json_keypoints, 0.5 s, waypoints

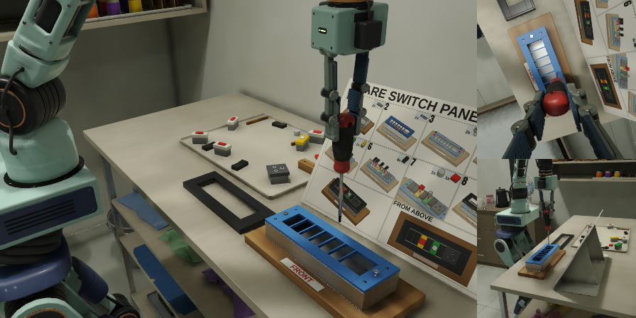R 426 -407 278, 0 1 -100, 99 -11 0, 31. Base. Camera -73 -866 545, 49 76 -44, 82 -56 -6
{"arm": {"points": [426.3, -408.0, 398.1, 400.6, -404.5, 278.2, 451.1, -409.9, 277.9]}, "base": [0.0, 0.0, 0.000]}

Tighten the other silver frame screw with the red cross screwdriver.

{"arm": {"points": [405.4, -514.0, 391.1, 385.2, -511.2, 271.0, 426.7, -516.9, 271.2]}, "base": [0.1, 0.1, 0.000]}
